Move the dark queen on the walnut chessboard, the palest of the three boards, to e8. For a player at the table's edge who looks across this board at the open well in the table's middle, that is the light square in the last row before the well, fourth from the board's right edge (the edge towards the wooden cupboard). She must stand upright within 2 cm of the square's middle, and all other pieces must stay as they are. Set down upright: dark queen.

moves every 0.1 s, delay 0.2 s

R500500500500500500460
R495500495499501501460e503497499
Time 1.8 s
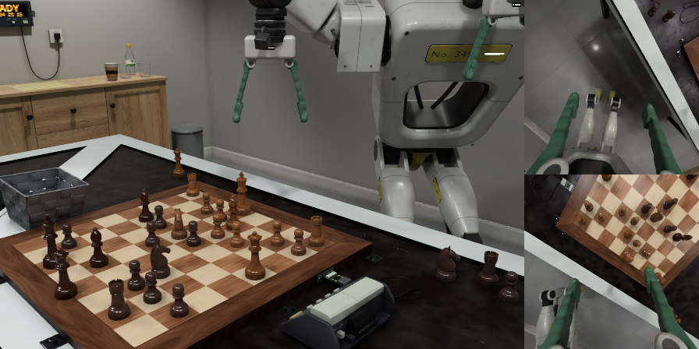C518 R503553503500600500400500500124e486461573 L626534515500600500400500500124e697453525

R488500487497503502460e507492498
R478500477495506504460e507493495
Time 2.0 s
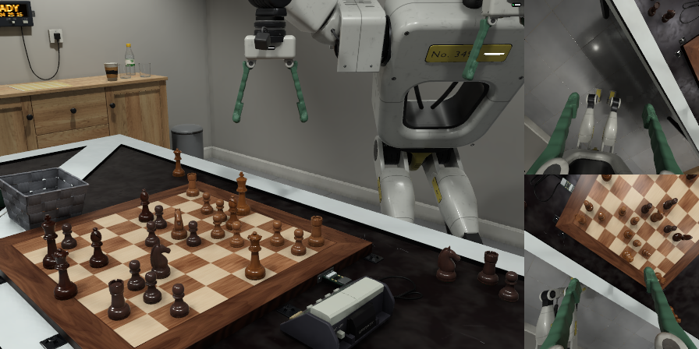C518 R502553502499600500400499501114e486460573 L626534515500600500400500500124e697453525

R470500468493508505460e505498491
R464500463492509506460
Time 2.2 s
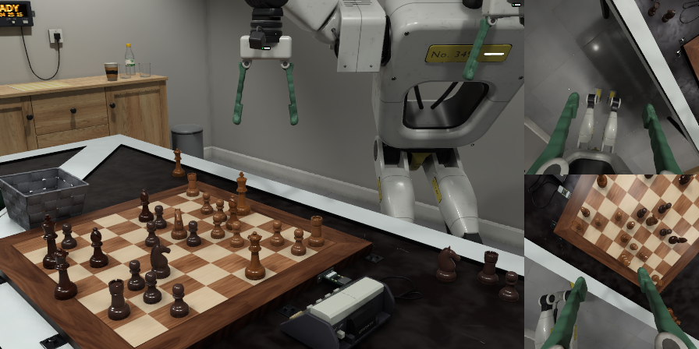C518 R498553497497600496400497505086e488459571 L626534515500600500400500500124e697453525

R462500461491509506472
R462499461490509506500
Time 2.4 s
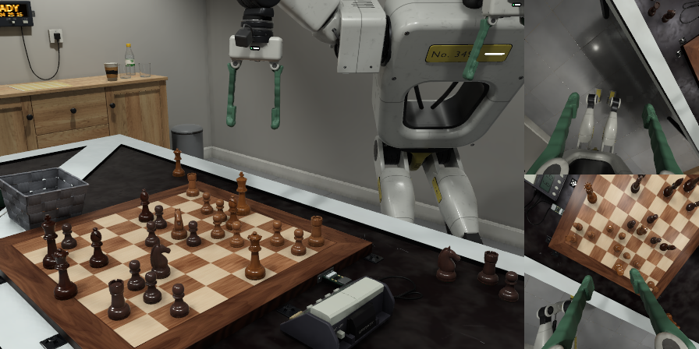C518 R490553490492599491401493512058e489459568 L626534515500600500400500500124e697453525

R462499461489509506500e497511487
R462499461489509506500e497512486
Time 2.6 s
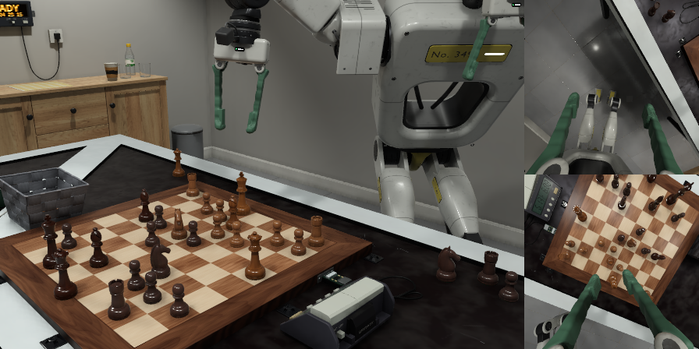C518 R481553481488598486402491519044e490460565 L626534515500600500400500500124e697453525

R462500461489509505500
R462500460489509505500
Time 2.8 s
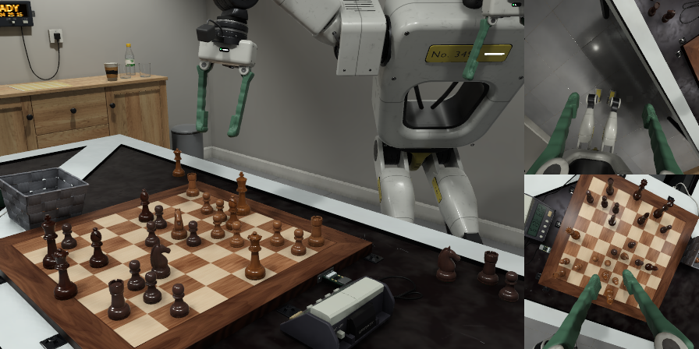C518 R475553475484597481404489525044e489461563 L626534515500600500400500500124e697453525

R462500460489509505500
R462500461489508505500
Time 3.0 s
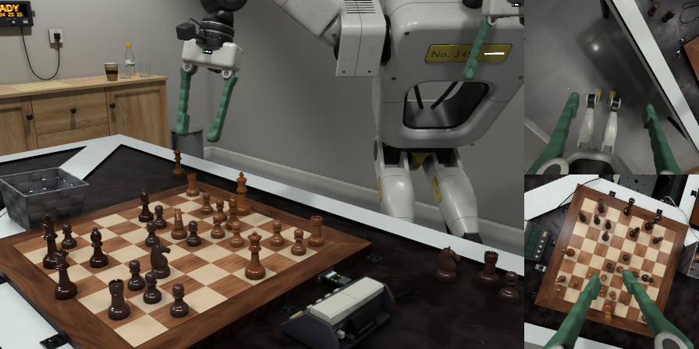C518 R465553464478594474407488534044e490465557 L626534515500600500400500500124e697453525

R462501461488508504500
R462503461488508504500
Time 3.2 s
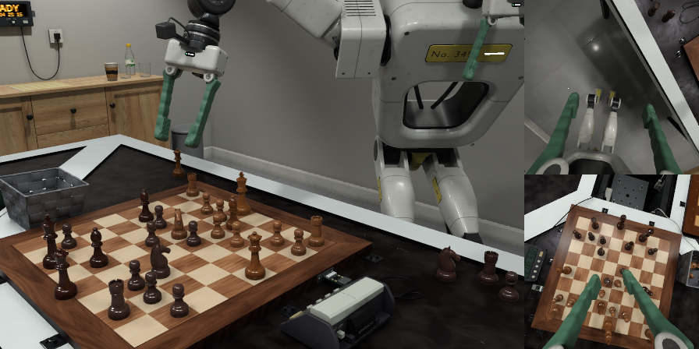C518 R457553456473591469409487541044e490468552 L626534515500600500400500500124e697453525

R462504460488508504500
R462505460488508504500
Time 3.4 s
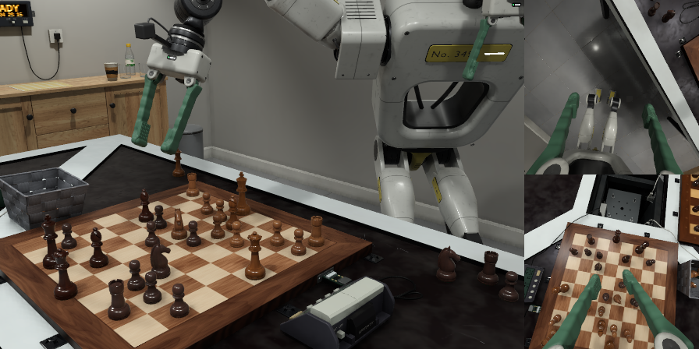C518 R448553448469588463412489547044e491472548 L626534515500600500400500500124e697453525

R462506461487508503500
R465507464487507503500
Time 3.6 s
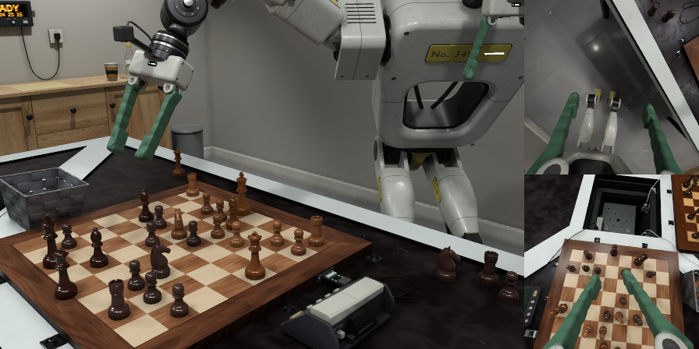C518 R440554439464584458416490553044e492477542 L626534515500600500400500500124e697453525

R468507467487507503500
R475506474488506503500
